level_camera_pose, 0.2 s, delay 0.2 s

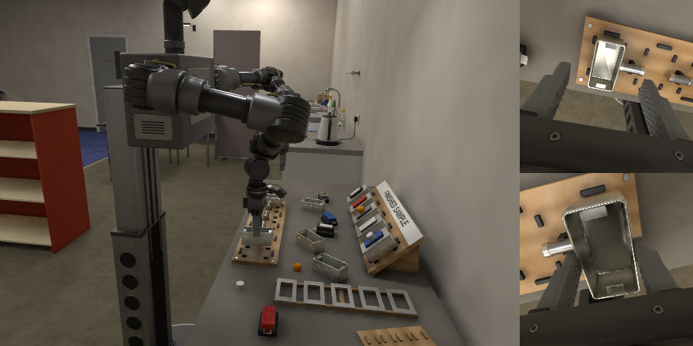R 5 516 1059, 3 100 -9, -13 -8 -99, 53. L 111 414 1496, 0 100 0, -13 0 -99, 70. Base. Camera 619, 1 29 96, 100 -2 0
R501629515503600491487492401053 L528604624500600500487500401070 B500500500

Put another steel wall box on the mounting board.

R501631515503600491487492401042
